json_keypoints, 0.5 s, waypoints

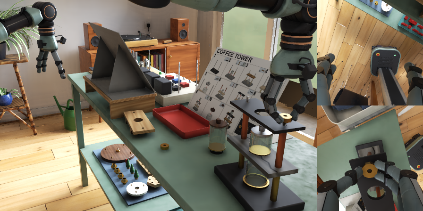R 380 -686 251, 0 0 -100, -72 70 0, 20, tips 0 -21 145, 12 16 147, -12 15 146. L 390 238 194, 0 0 -100, 0 -100 0, 126, tips 0 75 145, 12 -74 147, -12 -74 147. Base. Camera -308 -890 525, 72 59 -36, 63 -77 0
{"right": {"points": [380.7, -686.0, 371.3, 394.6, -699.7, 251.3, 366.1, -672.1, 251.4], "thumb": [0.0, -21.2, 145.0], "index": [11.5, 16.2, 146.7], "middle": [-11.5, 14.9, 145.9]}, "left": {"points": [390.0, 237.7, 313.6, 389.8, 164.9, 193.4, 389.8, 311.0, 193.8], "thumb": [0.0, 75.2, 145.4], "index": [11.5, -74.1, 146.5], "middle": [-11.5, -74.1, 146.5]}, "base": [0.0, 0.0, 0.000]}

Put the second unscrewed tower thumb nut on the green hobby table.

{"right": {"points": [381.9, -683.9, 384.5, 390.4, -692.9, 264.5, 371.6, -675.3, 264.6], "thumb": [0.0, -1.0, 137.0], "index": [11.5, -1.7, 139.7], "middle": [-11.5, 0.5, 140.0]}, "left": {"points": [390.2, 238.0, 313.5, 389.8, 165.3, 193.3, 389.8, 311.4, 193.7]}, "base": [0.1, -0.1, 0.000]}
